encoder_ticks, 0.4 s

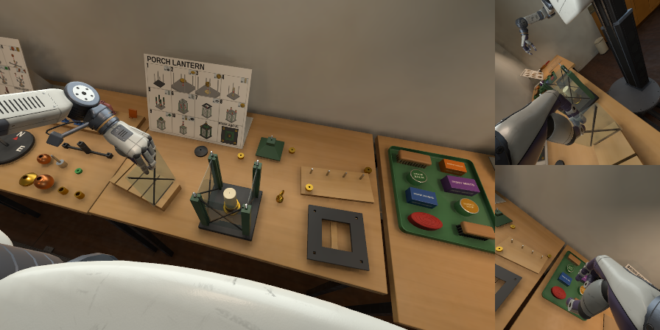R joints 86 101 -76 130 77 -66 35, 417 -406 1107, 0 0 -100, 100 -2 0, 22, tips 15 21 124, 15 73 125, 6 43 74, -10 40 66, -21 40 59. L joints 94 80 -119 93 138 -73 -108, 392 385 936, -3 -15 -99, 22 96 -16, 0, tips 15 -38 124, 24 -51 126, 6 -52 125, -10 -41 59, -21 -40 54. Torso joints 753. Base. Head 14 55. Camera 121 18 1453, 56 14 -82, 24 -97 0
3027,3193,1179,3533,2919,1303,2444,22,15,21,124,15,73,125,6,43,74,-10,40,66,-21,40,59,3114,2955,699,3102,3622,1219,814,0,15,-38,124,24,-51,126,6,-52,125,-10,-41,59,-21,-40,54,753,0,0,2048,2204,2674

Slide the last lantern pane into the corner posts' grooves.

3027,3194,1178,3533,2919,1303,2444,22,15,21,124,15,73,125,6,44,74,-10,40,65,-21,40,60,3127,2965,711,3112,3615,1201,834,0,16,-48,120,22,-45,124,6,-48,123,-10,-42,57,-21,-41,52,753,0,0,2048,2205,2674
